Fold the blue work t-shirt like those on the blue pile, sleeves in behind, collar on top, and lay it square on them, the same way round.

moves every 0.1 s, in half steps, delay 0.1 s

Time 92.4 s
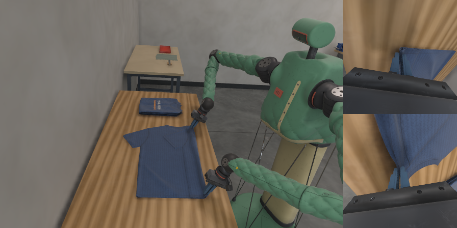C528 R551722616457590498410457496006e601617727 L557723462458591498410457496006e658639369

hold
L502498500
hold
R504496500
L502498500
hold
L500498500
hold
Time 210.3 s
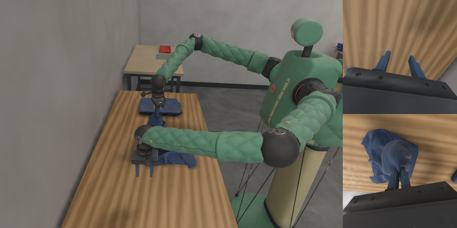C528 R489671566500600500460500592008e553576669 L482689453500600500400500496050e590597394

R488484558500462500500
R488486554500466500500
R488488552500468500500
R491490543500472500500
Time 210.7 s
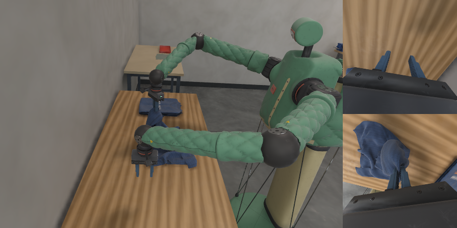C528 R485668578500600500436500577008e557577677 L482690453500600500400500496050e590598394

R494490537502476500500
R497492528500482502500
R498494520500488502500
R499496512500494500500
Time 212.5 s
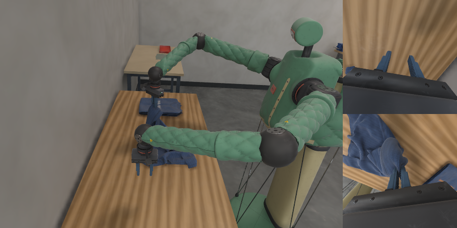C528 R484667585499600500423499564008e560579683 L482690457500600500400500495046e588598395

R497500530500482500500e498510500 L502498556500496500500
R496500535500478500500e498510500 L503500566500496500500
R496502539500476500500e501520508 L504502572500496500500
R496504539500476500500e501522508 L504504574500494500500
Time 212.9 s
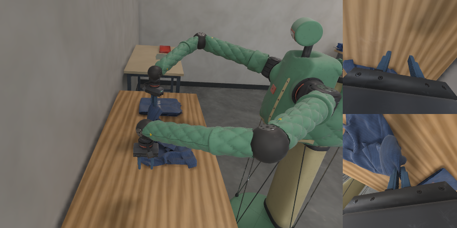C528 R482668592500600500415500552008e562579687 L482691470500600500400500492046e583598400

R496504539500476500500 L503504578500494500500
R494502541500476500500 L502508576500494500500e455510551
R496502539500476500500 L504512574500494500500
R496502537500476500500 L504514572500494502500
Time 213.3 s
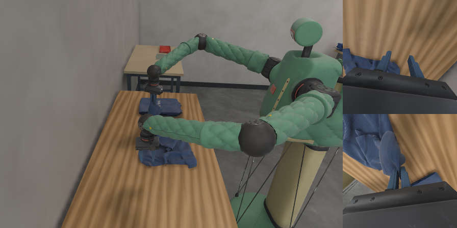C528 R481669600500600500407500536008e564581691 L482693486500600500401500488046e576598408

R496502539500476500500 L504520570500494500500
R496502537500476502500 L503524568500494500500e458522555
R496502537500476502500 L505530566e458522557
R496502539500476500500 L505536564500496500500
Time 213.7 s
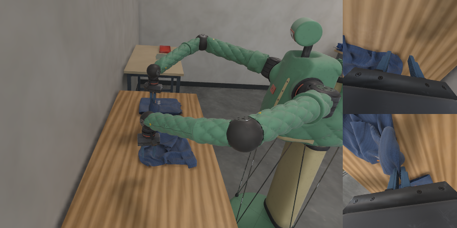C528 R479671609500600500401500516008e567583696 L483700502500600500401500484046e569601417

R496504537500476500500e496514498 L506540556500494500500
R494500533500478500500 L505540550500494502500
R497500526502482500500 L504538540500496502500
R498500522502484500500 L505534530502496500500
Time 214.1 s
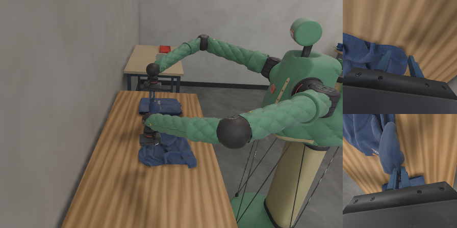C528 R478672616500600500400500501008e570584699 L483709513500600499402500480046e564606425

R500498516500488502500 L504522522
R501496512500492502500 L504516516
R502496504500496500500
hold
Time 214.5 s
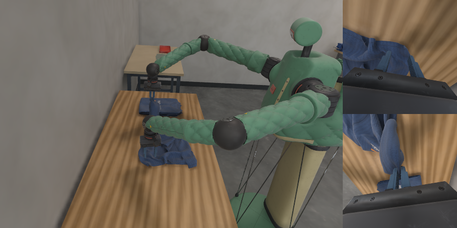C528 R478672619500600500400500496008e571584701 L484712516500600500402500479046e563609427

L502498498
hold
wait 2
R502496498 L502496496
R504496496
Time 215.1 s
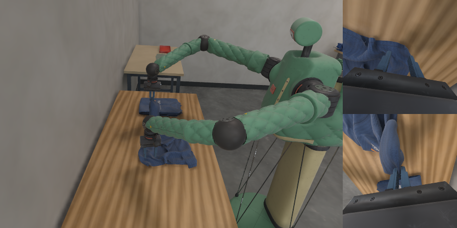C528 R477672619500600500400500496008e571585701 L484712516500600500402500479046e563609427

L502498496
hold
R502496498
L504496498
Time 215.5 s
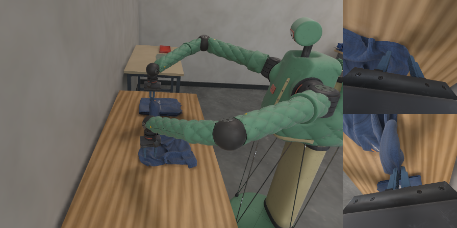C528 R478672618500600500400500496008e571585700 L484712515500600500402500479046e563609427

hold
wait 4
L504506500
L506516501
L508524503498502500500
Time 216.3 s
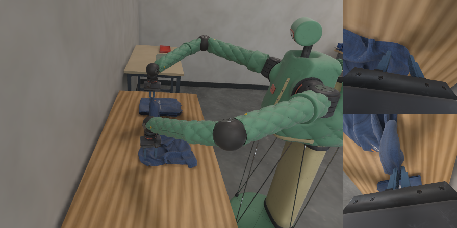C528 R478672618500600500400500496008e571585700 L484715515500600500402500479046e563610427

L509528505e489522525
L509530507500502502500e488522523
L509528505500504502500
L508526503
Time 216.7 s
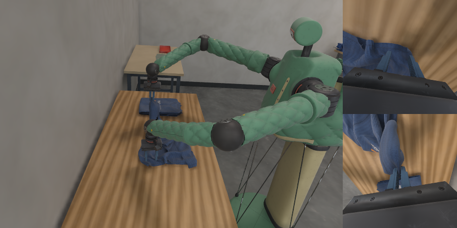C528 R478672618500600500400500496008e571585700 L486722517500600499402499482046e562613429

L506518501
L506512499
hold
hold
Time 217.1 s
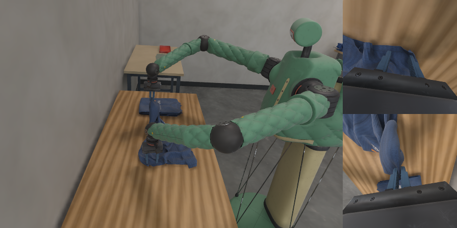C528 R478672618500600500400500496008e571585700 L486724517500600499402499482046e562615430

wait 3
L502500498
L502502498
L502504498
L502504500
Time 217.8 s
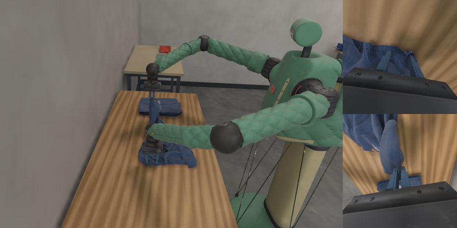C528 R478672618500600500400500496008e571585700 L486725517500600499402499482046e562615430

L502504500
L502502500
L504502498
L504502498
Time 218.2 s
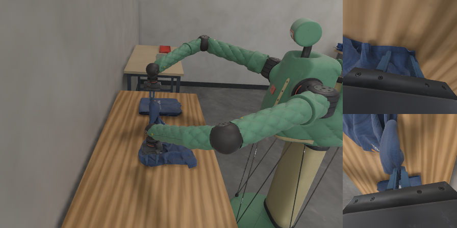C528 R478672618500600500400500496008e571585700 L486726517499600499402499482046e562616430

L502504498
L502504500
hold
R502496498
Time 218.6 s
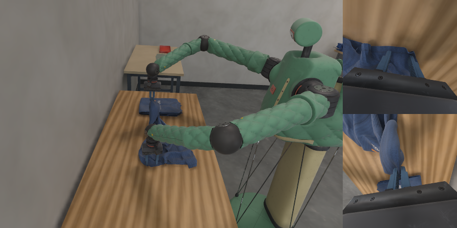C528 R478672618500600500400500496008e571585700 L486726517500600499402500482046e562617430

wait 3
L504502498500500500490
L504504498500500500490
L502504498500500500490
L502502498500500500490
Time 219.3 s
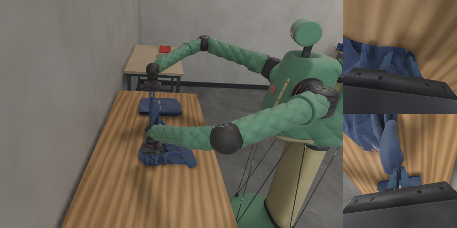C528 R478672618500600500400500496008e571585700 L486726517500600500402500482037e562617430

L504502500500502502490
L504504498500502502490
L504504498500500500490
L502502498500500500490
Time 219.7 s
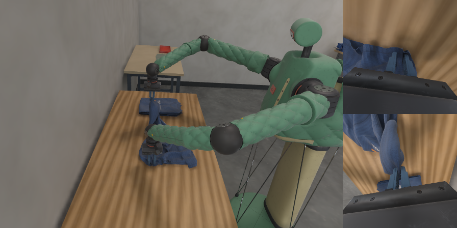C528 R478672618500600500400500496008e571585700 L486726517500600500402500482017e562617430

L502504498500500500491
L504504498500500500495
hold
hold
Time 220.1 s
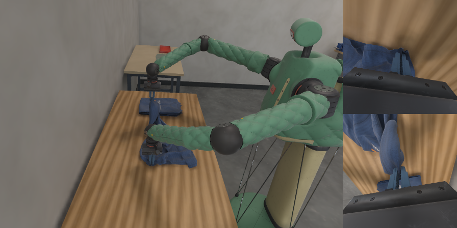C528 R478672618500600500400500496008e571585700 L486726517500600500402500482004e562617430

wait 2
L504502498498500500490
hold
L504504498500500500500
hold
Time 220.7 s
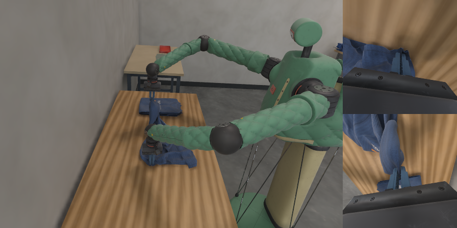C528 R478672618500600500400500496008e571585700 L486726517500600500402500482003e562617430

hold
hold
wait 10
L503496494
L503490490500502500500
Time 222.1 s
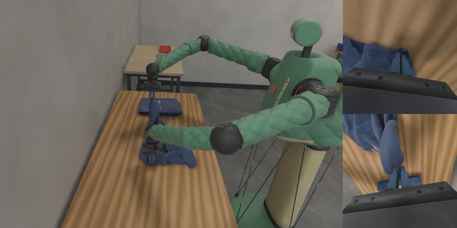C528 R478672618500600500400500496008e571585700 L486726517500600500402500482003e562617430

R502494498 L502480486
R502492498 L502472482498502502500
R502490498 L500464478498502502500
R500490498500498502500 L499458476500502502500e503484494
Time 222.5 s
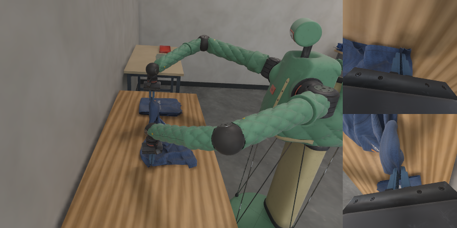C528 R477672618500600500400500496008e571585700 L486721514499600499401499483003e564614427

R498488496 L499452474500504502500
R496486496500500504500 L499448470498504504500
R496486496 L498446464498504504500
R492480497500500504500 L494436462500504504500
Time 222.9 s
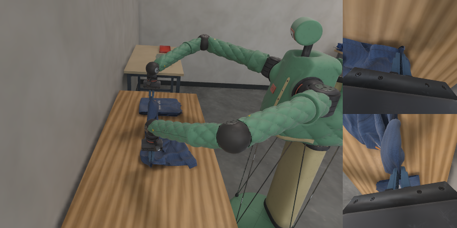C528 R476670618498600500400498496008e570583700 L485711508496600499401496486003e567608421

R490476497500500504500 L493434458500504504500e514472478
R490472497499500506500 L493430456499504506500
R490470497499500506500 L493428456499504506500
R488468497501500506500 L491428459499504508500
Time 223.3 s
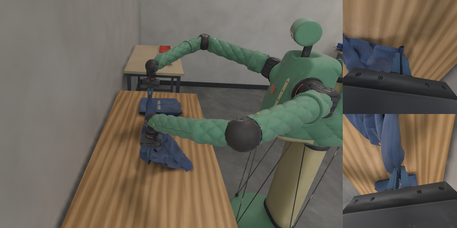C528 R473664617494600499400494496008e571582700 L483695498491600499401491490003e572600413

R485468496501500508500 L489432457499504508500e512476485
R483466496501500508500 L487430457499504508500e516474482
R482464498499500508500 L487430457499504508500e514478484
R482464498499500508500 L485430459499504508500e513484487
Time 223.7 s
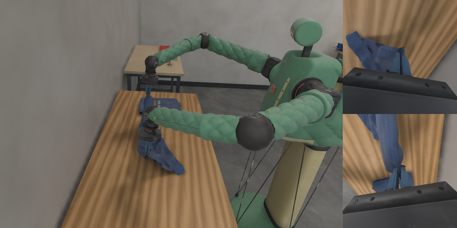C528 R469658617489599500401489496008e571580699 L480683490486599499401486492003e577593407

R482462498499500508500 L483432460499502510500e509482491
R481460496501500508500 L482430462499502510500e513482489
R480458498501500510500 L482430462499504510500e511484491
R478456498499500510500 L480428464499504510500e509484493
